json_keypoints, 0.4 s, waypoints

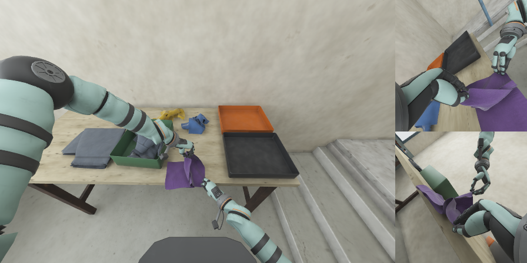R 384 -28 809, 54 38 -75, 61 43 66, 0, tips 13 32 105, 18 43 106, 4 43 106. L 473 47 922, 0 -1 -100, -34 94 -1, 0, tips 14 -35 103, 18 -46 105, 3 -45 104. Base. Head 0 40. Camera 116 0 1428, 71 0 -70, 0 -100 0
{"right": {"points": [319.2, -74.2, 898.9, 378.1, -32.3, 802.5, 390.4, -23.8, 815.8], "thumb": [12.7, 32.0, 104.9], "index": [18.0, 43.3, 105.8], "middle": [3.5, 43.5, 105.7]}, "left": {"points": [473.0, 47.8, 1041.8, 469.2, 56.4, 921.7, 476.0, 37.6, 921.8], "thumb": [13.8, -35.1, 103.1], "index": [17.8, -46.4, 104.7], "middle": [3.1, -45.4, 103.9]}, "base": [0.0, 0.0, 0.000], "head": [0.000, 0.699]}

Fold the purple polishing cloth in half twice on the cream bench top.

{"right": {"points": [319.2, -74.1, 898.7, 378.1, -32.2, 802.4, 390.4, -23.7, 815.6], "thumb": [13.4, 38.0, 103.5], "index": [17.9, 38.2, 104.0], "middle": [3.5, 37.5, 105.7]}, "left": {"points": [473.0, 47.8, 1041.7, 469.3, 56.5, 921.6, 476.1, 37.7, 921.8], "thumb": [13.8, -42.2, 100.5], "index": [17.3, -40.5, 102.5], "middle": [3.2, -43.7, 103.2]}, "base": [-0.1, 0.0, 0.000]}
